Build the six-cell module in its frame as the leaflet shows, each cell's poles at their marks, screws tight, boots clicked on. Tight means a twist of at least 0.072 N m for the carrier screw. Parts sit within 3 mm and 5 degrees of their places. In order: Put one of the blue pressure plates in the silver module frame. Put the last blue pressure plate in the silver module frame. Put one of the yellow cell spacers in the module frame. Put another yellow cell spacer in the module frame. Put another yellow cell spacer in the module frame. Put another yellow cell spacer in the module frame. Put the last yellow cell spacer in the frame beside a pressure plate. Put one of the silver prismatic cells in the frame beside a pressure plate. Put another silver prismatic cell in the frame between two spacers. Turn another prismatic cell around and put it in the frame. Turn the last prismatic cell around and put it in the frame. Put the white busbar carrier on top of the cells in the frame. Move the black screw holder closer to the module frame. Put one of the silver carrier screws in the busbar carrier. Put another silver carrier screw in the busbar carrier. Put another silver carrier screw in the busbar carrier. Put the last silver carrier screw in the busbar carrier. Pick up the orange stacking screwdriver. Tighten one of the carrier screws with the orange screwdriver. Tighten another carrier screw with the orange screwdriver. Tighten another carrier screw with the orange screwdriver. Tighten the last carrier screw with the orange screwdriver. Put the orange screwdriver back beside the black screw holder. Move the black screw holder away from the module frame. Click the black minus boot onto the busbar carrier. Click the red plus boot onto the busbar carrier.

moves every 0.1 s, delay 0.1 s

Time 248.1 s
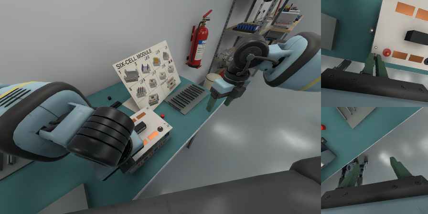C547 R561582326500600500593500536080e627535287 L475590277488598513571499570008e406536283 E491547

hold
L500501500501500501500
L501502499502500502500
L501503499
L500504500
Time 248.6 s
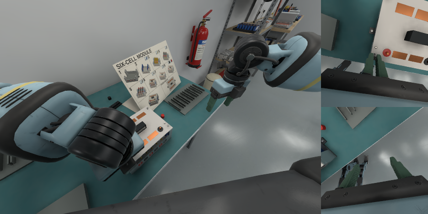C547 R561582326500600500593500536080e627535286 L476591277487598515571499570008e407535283 E491547

L500505500
L500507500
L500507500
L500506500
